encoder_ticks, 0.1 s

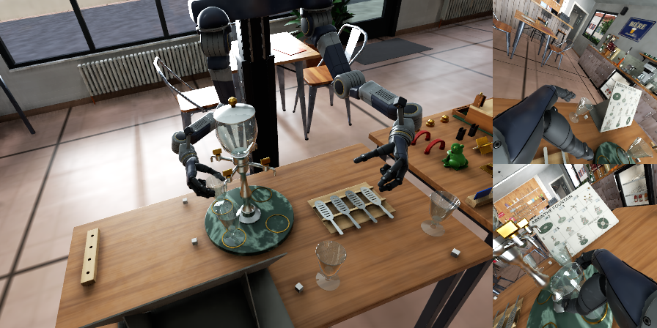R joints 24 4 26 87 68 -63 -3, 492 -359 121, 60 71 -38, 76 -64 0, 58, tips 14 10 124, 23 86 126, 6 82 126, -10 43 56, -22 42 51. L joints 4 58 -2 29 73 -56 -5, 734 38 224, -3 -93 -37, -100 3 0, 96, tips 15 12 123, 24 -105 125, 6 -107 125, -10 -40 66, -21 -39 60. Torso joints 561. Base. Camera 1249 -420 765, -78 18 -61, 30 95 -10
2327,2094,2348,3043,2822,1327,2009,58,14,10,124,23,86,126,6,82,126,-10,43,56,-22,42,51,2089,2709,2022,2376,2879,1411,1986,96,15,12,123,24,-105,125,6,-107,125,-10,-40,66,-21,-39,60,561,0,0,2048

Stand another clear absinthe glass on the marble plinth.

2327,2094,2349,3044,2823,1326,2010,59,15,9,124,23,87,126,6,83,126,-11,43,56,-21,41,52,2089,2709,2022,2376,2879,1411,1986,96,15,12,123,23,-106,125,7,-107,125,-10,-40,66,-21,-39,60,561,0,0,2048
